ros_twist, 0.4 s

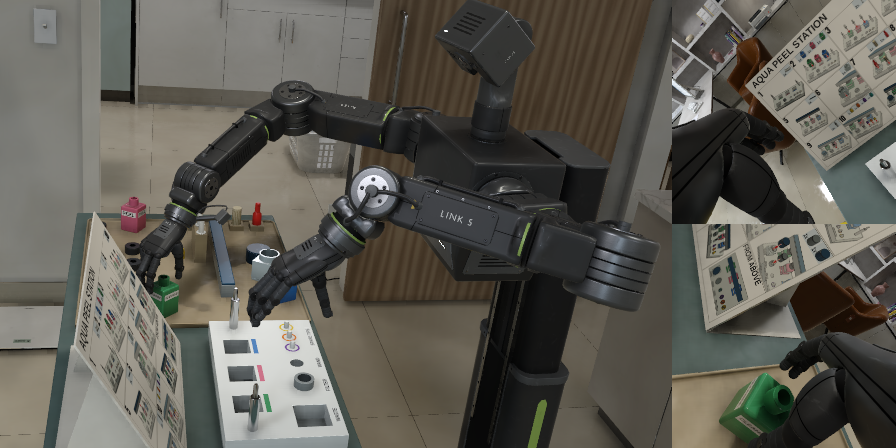R 594 -156 75, 0 0 -100, 75 66 0, 68, tips 13 -1 104, 20 79 105, 5 79 105, -8 34 56, -18 33 50. L 454 344 290, 0 0 -100, -100 0 0, 81, tips 13 10 103, 18 -89 104, 3 -90 105, -11 -90 102, -24 -88 86. Base. Camera 676 1289 836, -25 -89 -39, -97 23 11

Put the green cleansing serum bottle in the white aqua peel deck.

right_twist: {linear: {x: 0.001, y: 0.000, z: -0.026}, angular: {x: 0.00, y: 0.00, z: 0.00}}
right_gripper: {position: 0.040}
right_thumb: {thumb_x: 0.000, thumb_y: 0.036, thumb_z: 0.001}
right_index: {index_x: 0.000, index_y: -0.042, index_z: 0.000}
right_middle: {middle_x: 0.000, middle_y: -0.036, middle_z: 0.000}
right_ring: {ring_x: 0.000, ring_y: 0.000, ring_z: 0.000}
right_little: {little_x: 0.000, little_y: 0.000, little_z: 0.000}
left_twist: {linear: {x: 0.000, y: 0.000, z: 0.000}, angular: {x: 0.00, y: 0.00, z: 0.00}}
left_gripper: {position: 0.081}
left_thumb: {thumb_x: 0.000, thumb_y: 0.000, thumb_z: 0.000}
left_index: {index_x: 0.000, index_y: 0.000, index_z: 0.000}
left_middle: {middle_x: 0.000, middle_y: 0.000, middle_z: 0.000}
left_ring: {ring_x: 0.000, ring_y: 0.000, ring_z: 0.000}
left_little: {little_x: 0.000, little_y: 0.000, little_z: 0.000}
cmd_vel: {linear: {x: 0.000, y: 0.000}, angular: {z: 0.000}}
